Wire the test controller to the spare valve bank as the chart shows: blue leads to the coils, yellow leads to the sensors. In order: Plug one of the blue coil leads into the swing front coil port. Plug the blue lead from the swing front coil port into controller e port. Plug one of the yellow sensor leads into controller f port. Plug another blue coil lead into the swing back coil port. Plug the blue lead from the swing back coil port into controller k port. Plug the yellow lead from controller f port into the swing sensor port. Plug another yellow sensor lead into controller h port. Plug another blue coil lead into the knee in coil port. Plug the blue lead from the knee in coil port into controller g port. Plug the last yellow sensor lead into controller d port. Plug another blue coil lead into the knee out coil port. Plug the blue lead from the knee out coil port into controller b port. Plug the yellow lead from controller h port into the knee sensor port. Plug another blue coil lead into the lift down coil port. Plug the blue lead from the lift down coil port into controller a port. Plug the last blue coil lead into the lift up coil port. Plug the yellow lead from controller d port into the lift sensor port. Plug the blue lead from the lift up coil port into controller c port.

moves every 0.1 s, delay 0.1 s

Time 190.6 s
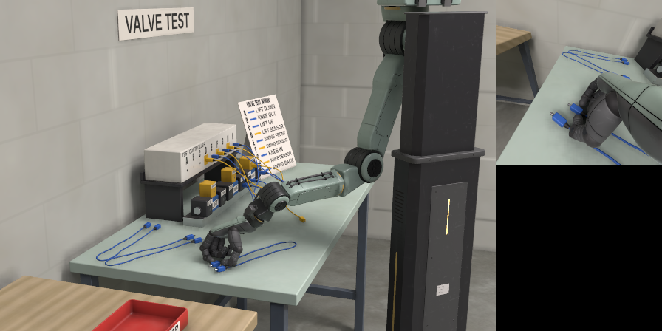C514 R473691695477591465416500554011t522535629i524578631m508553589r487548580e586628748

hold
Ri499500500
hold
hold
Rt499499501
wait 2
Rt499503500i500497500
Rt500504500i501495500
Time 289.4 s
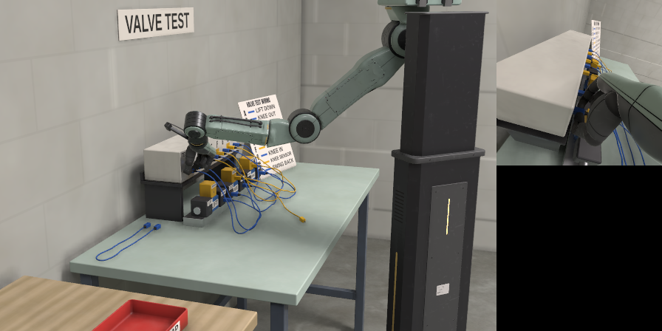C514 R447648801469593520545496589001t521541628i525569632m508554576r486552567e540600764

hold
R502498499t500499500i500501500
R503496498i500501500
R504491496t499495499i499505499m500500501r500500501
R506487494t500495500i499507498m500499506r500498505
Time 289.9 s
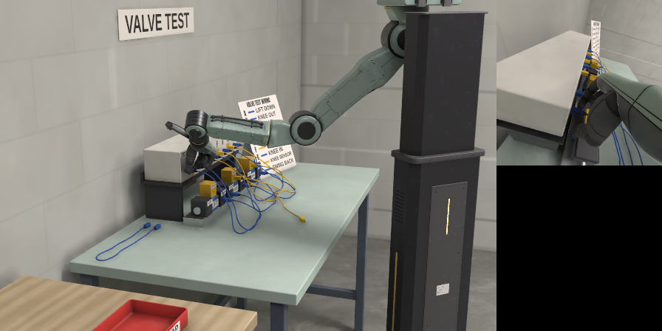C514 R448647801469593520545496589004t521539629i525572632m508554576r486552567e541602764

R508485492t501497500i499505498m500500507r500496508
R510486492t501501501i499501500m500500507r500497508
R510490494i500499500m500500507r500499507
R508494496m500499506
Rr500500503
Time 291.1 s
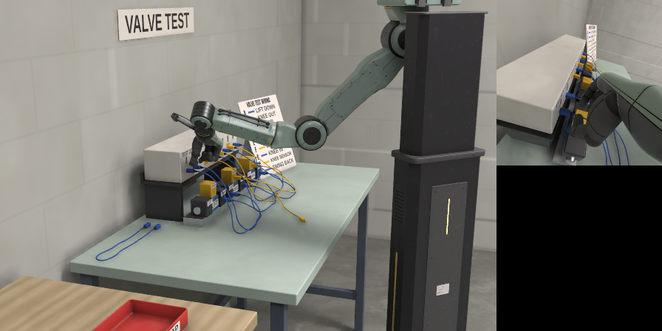C514 R453640797469593520545496589008t522537629i524576631m508552589r486548580e545606762

R501500502 B500500503
R501500502 B500500505
R501499503500501500500 B501500506
R501500504 B501500507
R502500506500501500500 B500500508
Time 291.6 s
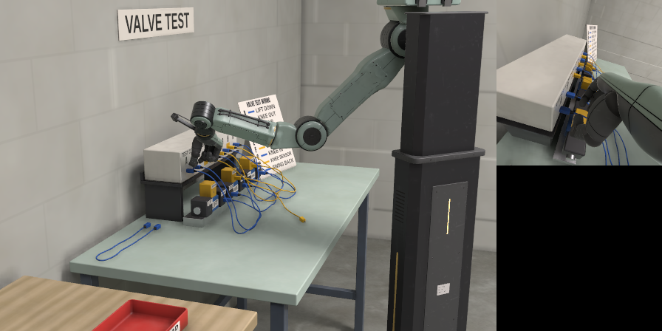C514 R453640796469593520544496590008t522537629i524576631m508552589r486548580e545606762

R503500507500502500500 B500500509
R503499508 B501500509
R503499510500502500500 B501500510
R503500512 B501500512
R503500512500502500500 B501500513
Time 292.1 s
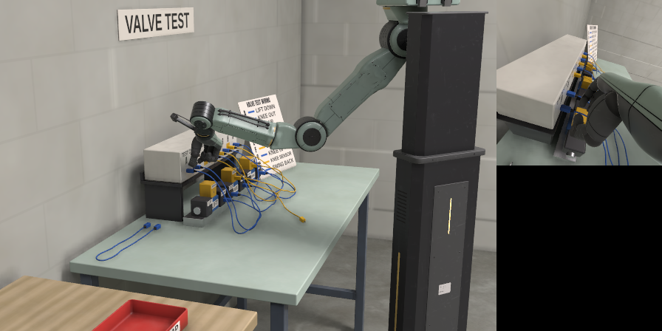C514 R452640794469593519544496590008t522537629i524576631m508552589r486548580e544606761

R504500512500502500500 B501500513
R505500513500503500500 B500500514
R505500515500503500500 B501500516
R505500516500503500500 B501500517
R505500517500503500500 B501500517
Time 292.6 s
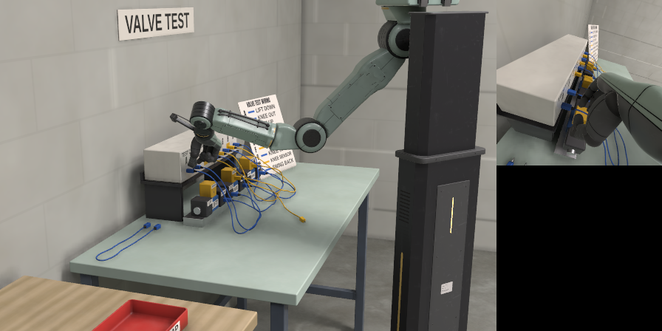C514 R452640793469593519543496590008t522537629i524576631m508552589r486548580e544607760

R506500519500503500500 B501500517
R507500520500504500500 B501500518
R507500520500504500500 B501500519
R506500520501504500500 B501500520
R506500521501503500500 B501500521
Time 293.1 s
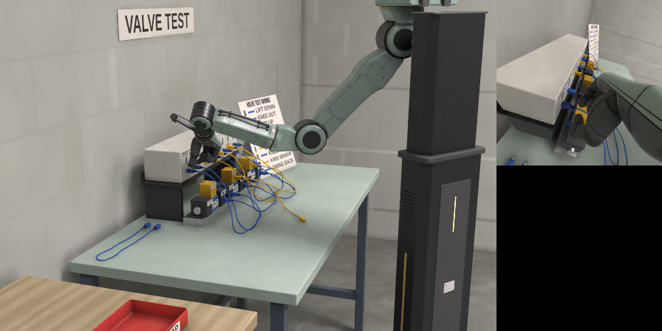C514 R452640792468593518543497590008t522537629i524576631m508552589r486548580e544608760

R506500522500504500500 B502500521
R507500523500504500500 B502500521
R507500524500504500500 B501500522
R507500524500504500500 B501500523
R508499524500505500500 B501500523
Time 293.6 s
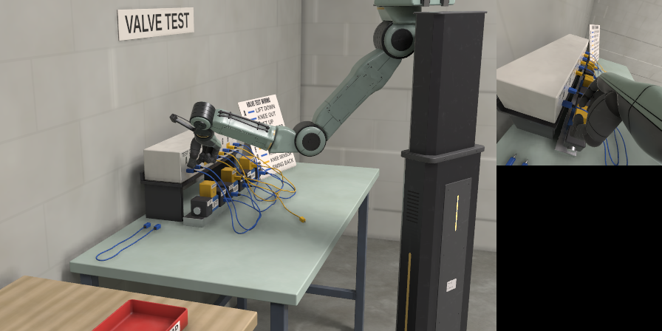C514 R451640791468593518542497591008t522537629i524576631m508552589r486548580e544610759

R508500525501505500500 B501500523
R507500527501505500500 B502500524
R507500527500505500500 B502500524
R508500527500505500500 B501500524
R509500527500505500500 B501500524
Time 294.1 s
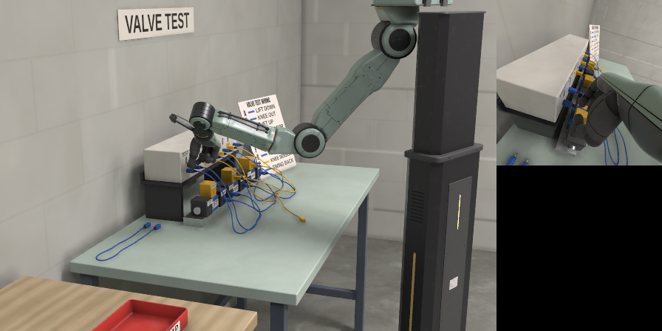C514 R451640791468593518542496591008t522537629i524576631m508552589r486548580e543611759

R509500526500505500500 B502500524
R508500527500505499500 B502500524
R507500528501505499500 B501500525
R508500528501505500500 B501500525
R509500527500505500500 B502500524
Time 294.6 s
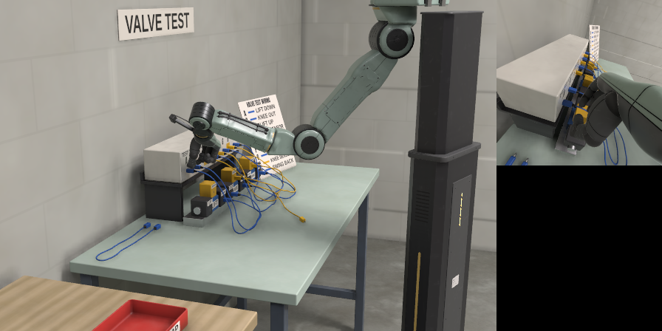C514 R451640790469593518542496591008t522537629i524576631m508552589r486548580e543612758

R508499527500505500500 B502500524
R507500528500505500500 B501500524
R508500528500505500500 B501500524
R509500527501505500500 B502500523
R508500527501505500500 B502500523
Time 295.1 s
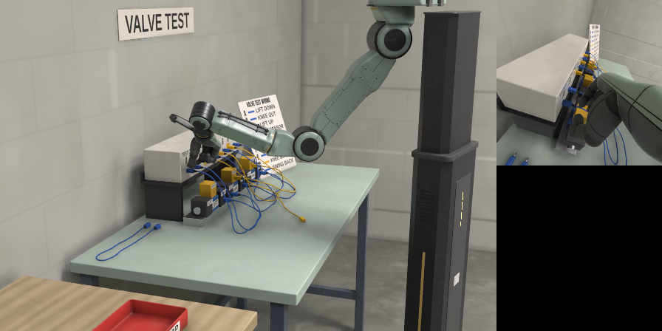C514 R451640791468593518542497591008t522537629i524576631m508552589r486548580e543613758

R507500527500504500500 B501500523
R507500526500504500500 B501500522
R508500525500505500500 B501500522
R508499525500505500500 B501500521
R507499525501505500500 B502500521
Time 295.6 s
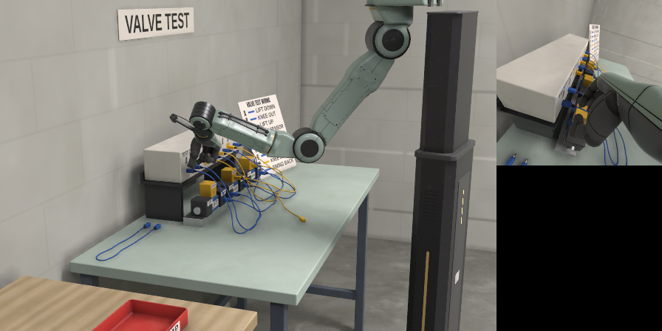C514 R452640791468593518542497591008t522537629i524576631m508552589r486548580e542615758

R507500524501504500500 B502500520
R506501523500504500500 B501500520
R507500523500504500500 B501500519
R507499522500504500500 B501500518
R507500522500504500500 B501500517
